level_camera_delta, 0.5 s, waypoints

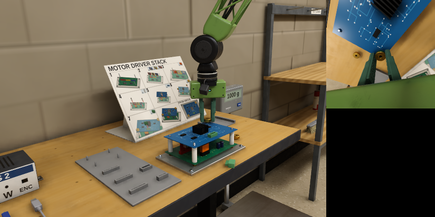R 136 284 860, 0 100 1, -100 0 2, 24. Base. Camera 1157, -1 26 97, 100 5 0

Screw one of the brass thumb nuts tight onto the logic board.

R500500498499594500476 B500500500
